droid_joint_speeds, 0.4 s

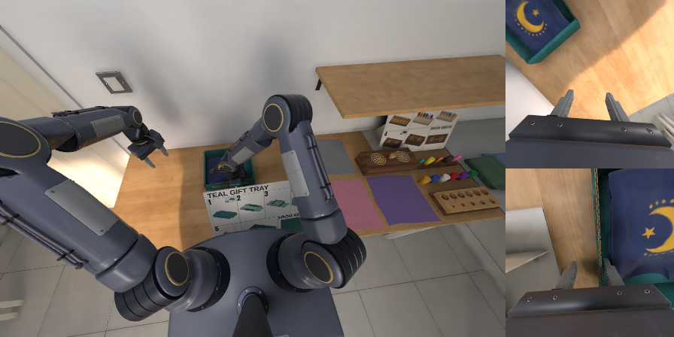R joints -24 66 3 97 -41 33 -28, 424 19 44, 0 0 -100, 100 1 0, 48. L joints 17 34 8 88 -29 58 -125, 507 324 215, -1 0 -100, -76 65 0, 60. Torso joints 588. Base. Head -8 58. Camera 42 -8 807, 52 -7 -85, -14 -99 0

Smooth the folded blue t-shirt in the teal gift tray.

[0.01, -0.24, 0.10, 0.05, 0.09, 0.21, -0.08, 0.56, 0.00, 0.00, 0.00, 0.00, 0.00, 0.00, 0.00, 0.45, 0.000, 0.000, 0.000, 0.000, 0.00, 0.00]
